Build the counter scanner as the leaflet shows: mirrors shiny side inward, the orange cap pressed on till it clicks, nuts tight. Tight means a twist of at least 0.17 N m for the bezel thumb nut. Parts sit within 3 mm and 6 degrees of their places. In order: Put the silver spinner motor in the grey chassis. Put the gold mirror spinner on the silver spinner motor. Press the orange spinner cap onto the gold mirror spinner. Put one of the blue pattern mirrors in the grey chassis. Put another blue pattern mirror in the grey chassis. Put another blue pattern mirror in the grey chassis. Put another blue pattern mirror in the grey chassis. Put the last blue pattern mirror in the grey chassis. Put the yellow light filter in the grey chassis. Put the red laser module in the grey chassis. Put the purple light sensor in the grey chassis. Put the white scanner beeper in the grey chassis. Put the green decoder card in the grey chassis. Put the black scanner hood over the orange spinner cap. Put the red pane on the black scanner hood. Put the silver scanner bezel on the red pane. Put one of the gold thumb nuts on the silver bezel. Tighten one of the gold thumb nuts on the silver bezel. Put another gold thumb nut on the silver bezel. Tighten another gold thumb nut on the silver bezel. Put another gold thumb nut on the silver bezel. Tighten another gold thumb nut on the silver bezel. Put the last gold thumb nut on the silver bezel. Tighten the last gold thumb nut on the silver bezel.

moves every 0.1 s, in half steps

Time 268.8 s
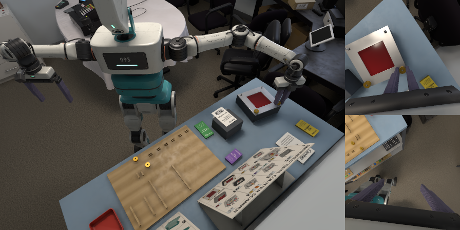C551 R357658407500600500400500510128e307621454 L631712432500600500599500510022e575637481

L500500500500512500500
L500500500500524500500
L500500500500536500500e499506503
L500500500500546500500
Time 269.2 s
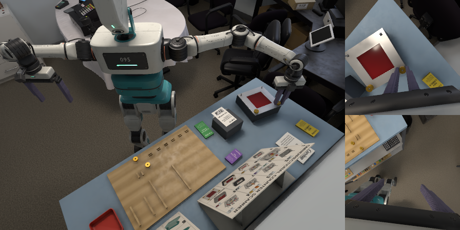C551 R357658407500600500400500510128e307621454 L631712432500600500600500498022e575638482

L500500500500552500500
L500500500500554500500
L500500500499554498500
L500500500499554498500
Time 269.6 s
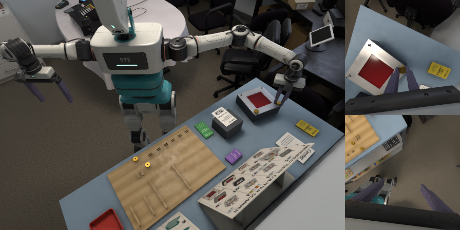C551 R357658407500600500400500510128e307621454 L631712432500600500592500461023e575637482

L500500500500554500500e502506499
L500500500501550502500
L500500500500532500500
hold
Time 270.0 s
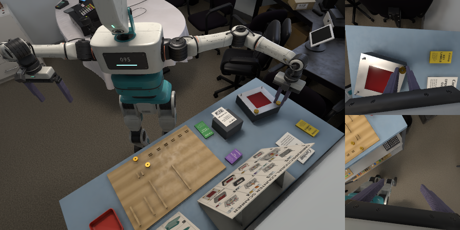C551 R357658407500600500400500510128e307621454 L631712432500600500571500430024e575638482

hold
L500500500500502500515
L500500500500502500510
hold
hold
